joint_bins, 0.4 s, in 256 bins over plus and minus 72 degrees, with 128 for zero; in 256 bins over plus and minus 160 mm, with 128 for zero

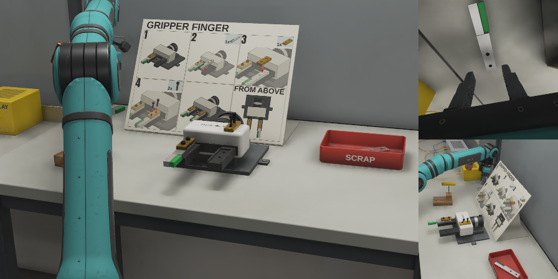R joints -21 35 56 6 98 -143, 893 337 67, -17 5 -98, -28 -96 0, 45. Base. Camera -666 -395 536, 91 25 -34, 26 -97 -2

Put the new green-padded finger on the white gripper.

128 128 128 128 128 128 105 128 128 128
